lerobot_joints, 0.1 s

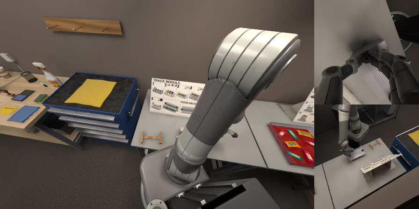R joints 40 11 -33 141 3 35 149, 163 -311 85, 0 0 -100, -48 88 0, 18, tips 0 -22 176, 30 14 176, 0 19 178, -30 95 176. Torso joints 774. Base. Camera 12 131 788, 59 -21 -78, -34 -94 0
{"j1.pos": 39.9, "j2.pos": 11.2, "j3.pos": -33.4, "j4.pos": 141.4, "j5.pos": 3.5, "j6.pos": 34.8, "j7.pos": 148.8, "grip.pos": 12, "thumb_x.pos": 0.0, "thumb_y.pos": -22.3, "thumb_z.pos": 175.6, "index_x.pos": 30.3, "index_y.pos": 13.5, "index_z.pos": 175.7, "middle_x.pos": 0.0, "middle_y.pos": 19.4, "middle_z.pos": 177.8, "ring_x.pos": -30.3, "ring_y.pos": 94.8, "ring_z.pos": 175.9, "t1.pos": 774.0, "forward.pos": 0.0, "left.pos": 0.0, "turn_left.pos": 0.0}

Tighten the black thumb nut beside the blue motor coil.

{"j1.pos": 43.1, "j2.pos": 10.7, "j3.pos": -30.6, "j4.pos": 141.6, "j5.pos": 2.1, "j6.pos": 34.6, "j7.pos": 140.9, "grip.pos": 15, "thumb_x.pos": 0.0, "thumb_y.pos": -24.8, "thumb_z.pos": 175.0, "index_x.pos": 30.3, "index_y.pos": 17.0, "index_z.pos": 175.7, "middle_x.pos": 0.0, "middle_y.pos": 22.4, "middle_z.pos": 177.8, "ring_x.pos": -30.3, "ring_y.pos": 94.8, "ring_z.pos": 175.8, "t1.pos": 773.9, "forward.pos": 0.0, "left.pos": 0.0, "turn_left.pos": 0.0}
